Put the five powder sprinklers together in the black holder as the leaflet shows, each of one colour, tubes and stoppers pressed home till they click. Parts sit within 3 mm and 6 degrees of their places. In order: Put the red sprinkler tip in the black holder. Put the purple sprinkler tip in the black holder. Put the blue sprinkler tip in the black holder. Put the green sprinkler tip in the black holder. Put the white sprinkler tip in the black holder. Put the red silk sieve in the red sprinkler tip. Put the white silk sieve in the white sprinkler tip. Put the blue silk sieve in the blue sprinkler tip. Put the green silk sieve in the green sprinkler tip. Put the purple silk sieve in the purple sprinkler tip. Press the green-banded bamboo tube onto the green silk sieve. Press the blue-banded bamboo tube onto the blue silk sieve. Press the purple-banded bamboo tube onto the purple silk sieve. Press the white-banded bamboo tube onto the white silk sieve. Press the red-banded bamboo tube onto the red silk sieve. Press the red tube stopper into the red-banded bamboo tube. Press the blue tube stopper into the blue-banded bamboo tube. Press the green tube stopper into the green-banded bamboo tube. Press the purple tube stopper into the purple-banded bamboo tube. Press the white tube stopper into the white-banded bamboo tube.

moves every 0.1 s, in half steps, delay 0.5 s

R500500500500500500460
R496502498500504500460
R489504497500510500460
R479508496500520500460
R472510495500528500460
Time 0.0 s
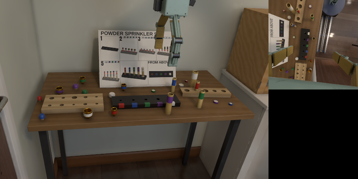C530 R534577453500600500517500401176e628423437

R466512494500532500460
R462512494500534500460
R461514493500536500460
R461512493501536502460
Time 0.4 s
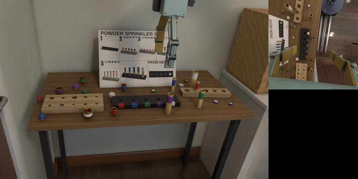C530 R532578453500600500509500400136e626424437

R461512493499536503461
R461514493499536503500
R462514494501536502500
R461514493501536502500
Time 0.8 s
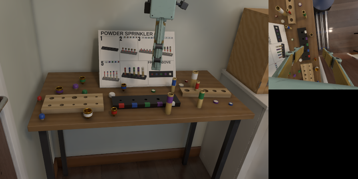C530 R524580452501600500485500401078e620429436

R461512493499536503500
R463512492499536503500
R463512492501536502500
R461512493501536502500
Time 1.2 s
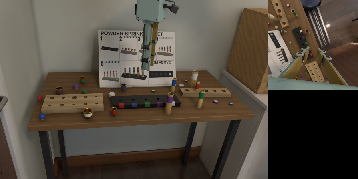C530 R516583450501600500459500409039e614435436

R459514494499536503500
R462514494499536503500
R464514493501536502500
R461512493501536502500
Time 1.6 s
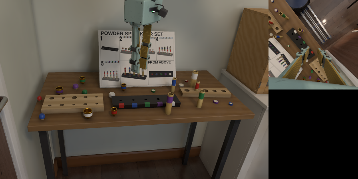C530 R508585448501600500436501423039e608441435

R459512494501536502500
R461514493499536503500
R463512492499536503500
R465512492499534503500
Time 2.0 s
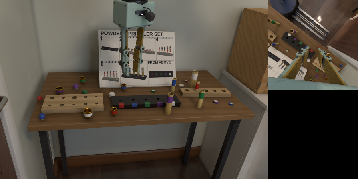C530 R500588447501600500418501443039e603448434

R468510493501528502500
R476510495501522502500
R485506497501514502500
R496502500
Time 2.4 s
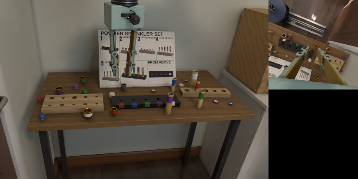C530 R492590446501600500406501466039e597455434

R498502501499500503500
hold
hold
hold
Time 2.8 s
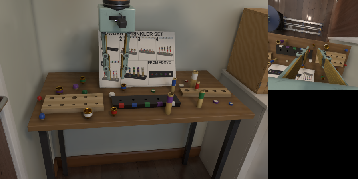C530 R487592444501600501401501483039e594460433

hold
R500508500e500508500
R500522500e500520500
R502538499e500536500
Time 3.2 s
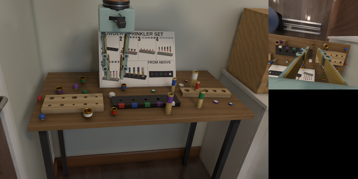C530 R487592445500600500401500483039e594460433

R500548500e500546500
R500556500e497552499
R500556500e497550499
R500548500e500546500
R500542500e500542500
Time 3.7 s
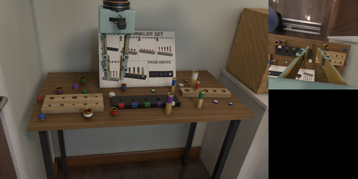C530 R487596445500600500401500483039e594463433

R500540500e500540500
R500542500e500542500
R500542500e500544500
R500542500e500544500
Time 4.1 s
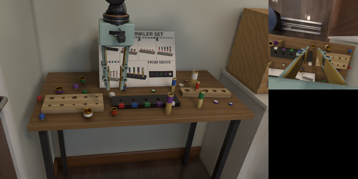C530 R487607445500600500401500483039e594474433

R500544500e500544500
R500542500e500544500
R500536500e502542499
R500522500e504530500
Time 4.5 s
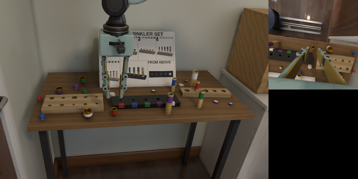C530 R487615445500600500401500483039e594483433

Re502512499
hold
hold
hold
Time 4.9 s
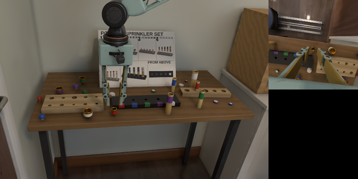C530 R487625445500600500401500483039e594492433

hold
R500510500
R500522500
R501532502
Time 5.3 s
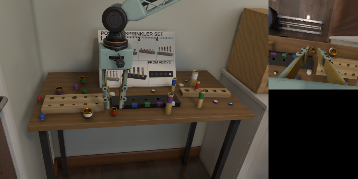C530 R487626445500600500401500483039e594493433

R501530502
R501524502
R500516500
hold
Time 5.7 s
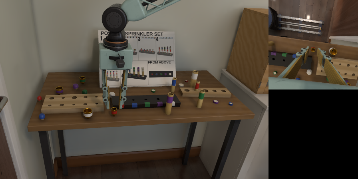C530 R487627445500600500401500483039e593494433

hold
R500500500500500500461
hold
hold
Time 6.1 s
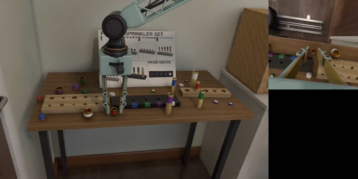C530 R487633445500600500401500483039e592496434

hold
hold
hold
hold
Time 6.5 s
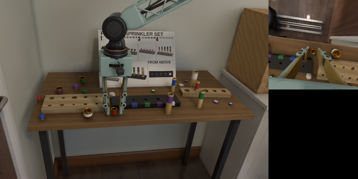C530 R487634445500600500401500483038e592496434

hold
R501482502
R502466508
R507454524
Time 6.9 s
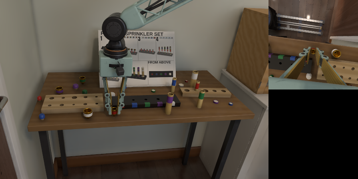C530 R487634445500600500401500483023e592496434

R510460545
R516472567
R519482584
R518490582
R514494568
R509508543
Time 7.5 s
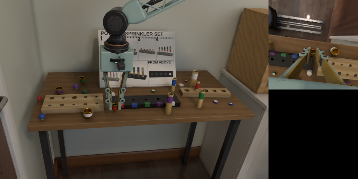C530 R488627448499600501401500483023e595492436

R506520527
R503520510
R501512502
hold
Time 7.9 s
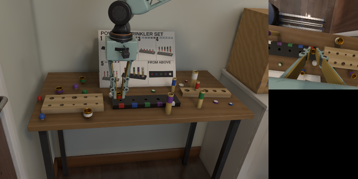C530 R491623464500600499401499483023e598490445

hold
hold
R500500500
R500504500
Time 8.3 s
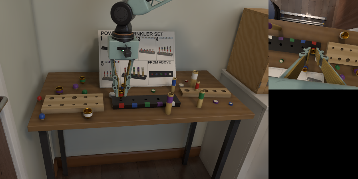C530 R493626469500600500401500483023e597492447

R500506500
R500508500
R500508500
R502510499
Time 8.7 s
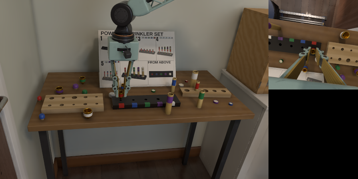C530 R493627469500600500401500483023e597492447

R502512499
R500512500
R500512500
R500510500
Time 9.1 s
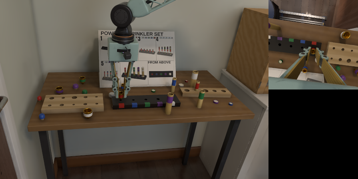C530 R492628469500600500401500483023e597492447

R500510500
hold
hold
R500500500
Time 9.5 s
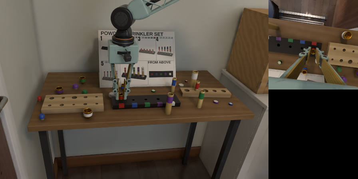C530 R493630469500600500401500483022e596493447

hold
R500500500500500500515
R500500500500500500514
hold
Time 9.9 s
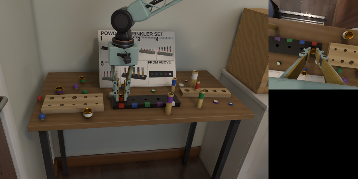C530 R493632469500600500401500483022e596494447

hold
R500496500
R500480500
R498460504500500500512
R490450515
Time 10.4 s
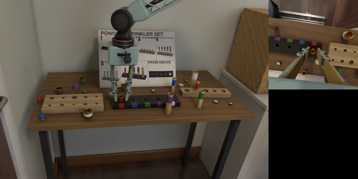C530 R493632469500600500401500483036e596494447

R480454530
R471476545
R467498554
R472526547
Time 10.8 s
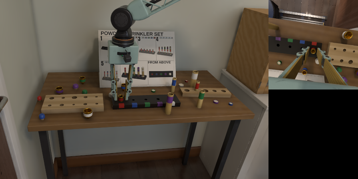C530 R493628469500600500401500483036e597492447

R482536529
R492528509
hold
hold
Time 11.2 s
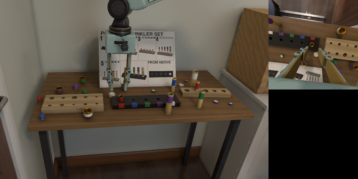C530 R487622477500600500401500483048e595497451

hold
B506500500
B518500500
B531500500
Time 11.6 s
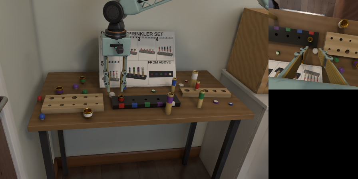C530 R485627481500600500401500483048e592502454

B543500500
R500502500 B551500500
B558500500
B562500500
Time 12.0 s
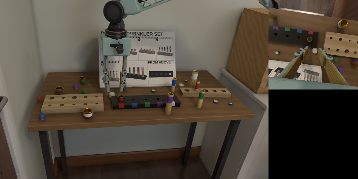C530 R482626480499600500401499483048e590501453

B562500500
B560500500
B555501500
B547501500
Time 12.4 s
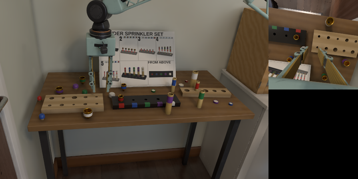C530 R462627477500600500401500483048e570501450

B537500500
B525499500
B513500500
hold
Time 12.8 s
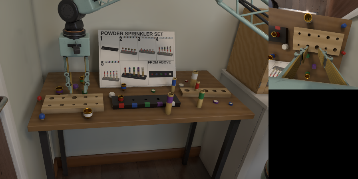C530 R438627472500600500401500483048e545502445

hold
hold
hold
hold
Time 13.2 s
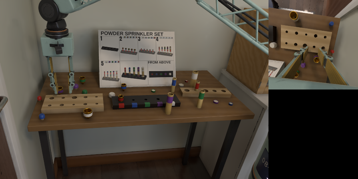C530 R426627470501600500401501483048e533502443

R495492507
R488484519
R474486538
R463494552
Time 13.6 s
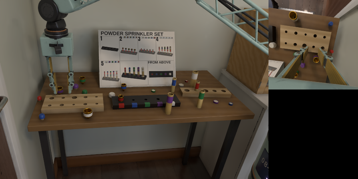C530 R426627470500600500401500483048e534502443

R463504552
R472504539
R484508521
R492510507
R498506501
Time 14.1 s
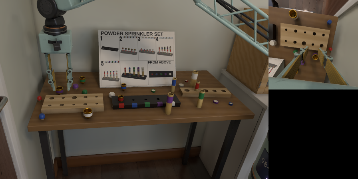C530 R423624475500600500401500483048e531508447

hold
hold
hold
R502510499
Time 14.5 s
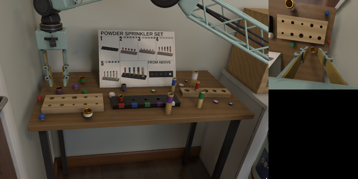C530 R418625482501600500401501483048e528516450

R504522500501500502500
R503530501
R501530502
R500524500
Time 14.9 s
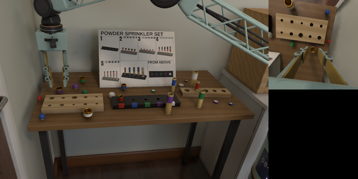C530 R418626482500600500401500483048e528515450

R500518500
R500508500
hold
hold
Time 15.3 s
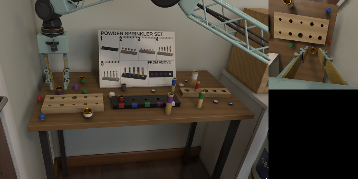C530 R418630482499600501401499483048e528516450

R500500500500500500460
R500500500500500500460
R500500500500500500460
R500500500500500500460
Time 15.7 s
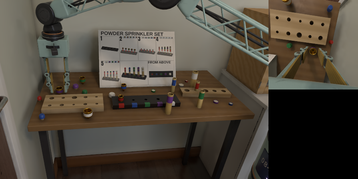C530 R418634482499600501401500483048e528517450

R500500500500500500490
R500500500500500500490
R500500500500500500490
hold
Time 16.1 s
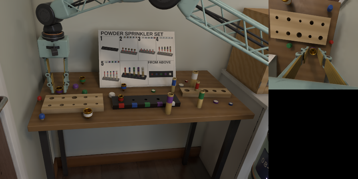C530 R418633482499600501401499483032e528517450

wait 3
R503480501
R509462499
R529448497
R549456497
R579468496
R597484497
